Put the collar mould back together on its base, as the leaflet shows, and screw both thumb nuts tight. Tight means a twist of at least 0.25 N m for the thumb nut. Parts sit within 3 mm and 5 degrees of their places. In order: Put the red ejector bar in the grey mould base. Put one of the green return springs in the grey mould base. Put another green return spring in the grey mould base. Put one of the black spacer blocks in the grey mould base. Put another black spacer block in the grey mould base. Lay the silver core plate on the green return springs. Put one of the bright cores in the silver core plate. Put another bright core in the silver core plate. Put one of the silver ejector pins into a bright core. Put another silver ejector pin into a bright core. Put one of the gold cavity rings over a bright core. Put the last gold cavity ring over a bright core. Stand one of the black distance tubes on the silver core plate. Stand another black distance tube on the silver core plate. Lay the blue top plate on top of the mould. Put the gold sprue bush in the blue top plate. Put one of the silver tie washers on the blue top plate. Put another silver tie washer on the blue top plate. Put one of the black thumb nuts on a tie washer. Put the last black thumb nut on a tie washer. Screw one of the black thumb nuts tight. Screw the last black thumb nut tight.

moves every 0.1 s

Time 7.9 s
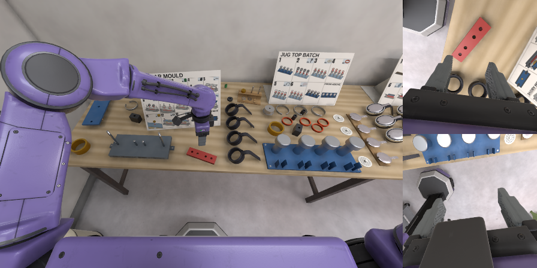C554 R645559326500600500600500501094e580504274 L499633347499600499487501599058e443535306 E500555

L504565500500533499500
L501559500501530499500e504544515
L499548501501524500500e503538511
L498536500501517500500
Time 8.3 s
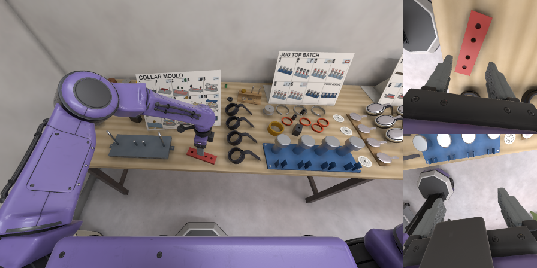C554 R645559326500600500600500501094e580504274 L501656346500600499527501596058e444550312 E500555

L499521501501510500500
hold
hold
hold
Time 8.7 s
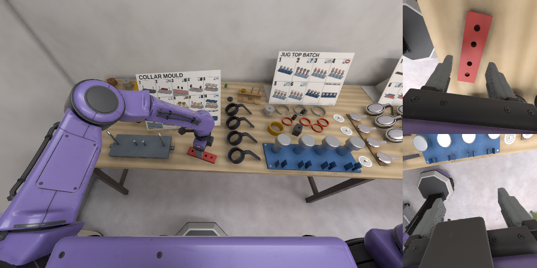C554 R645559326500600500600500501094e580504274 L501661347500600500535500593058e445554313 E500555

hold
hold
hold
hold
